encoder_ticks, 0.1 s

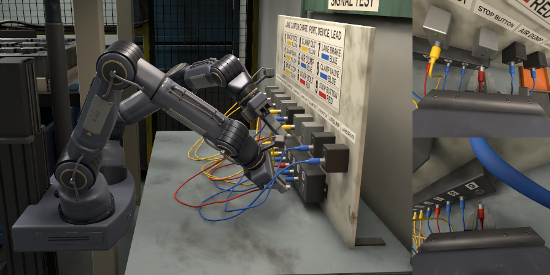R joints 4 25 -10 96 38 25 -40, 605 -254 62, 64 33 -70, 0 -91 -42, 13. L joints -26 66 58 49 -90 71 76, 606 -215 195, 64 -25 -72, 1 -94 34, 14. Torso joints 379. Base. Camera 361 -1406 532, 4 96 -28, 100 -4 0
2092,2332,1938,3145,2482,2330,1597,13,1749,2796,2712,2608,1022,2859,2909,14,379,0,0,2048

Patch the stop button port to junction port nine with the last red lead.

2087,2350,1933,3120,2476,2337,1608,0,1743,2808,2709,2576,1024,2854,2886,0,379,0,0,2048
